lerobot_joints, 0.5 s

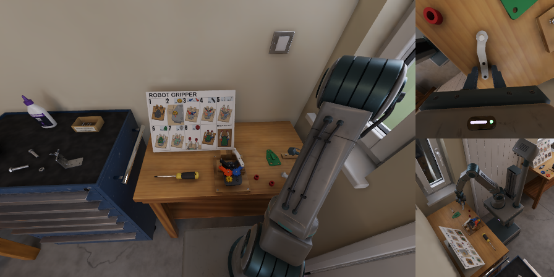R joints 30 30 -17 124 18 28 -118, 355 -281 17, 0 0 -100, 85 -53 0, 29. Torso joints 521. Base. Camera 3 146 682, 68 -3 -73, -5 -100 0
{"j1.pos": 29.5, "j2.pos": 29.8, "j3.pos": -16.5, "j4.pos": 124.5, "j5.pos": 17.6, "j6.pos": 28.0, "j7.pos": -117.9, "grip.pos": 27, "t1.pos": 520.9, "forward.pos": 0.0, "left.pos": 0.0, "turn_left.pos": 0.0}

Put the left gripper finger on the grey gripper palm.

{"j1.pos": 29.8, "j2.pos": 30.1, "j3.pos": -16.3, "j4.pos": 124.5, "j5.pos": 17.8, "j6.pos": 27.5, "j7.pos": -118.1, "grip.pos": 0, "t1.pos": 520.9, "forward.pos": 0.0, "left.pos": 0.0, "turn_left.pos": 0.0}
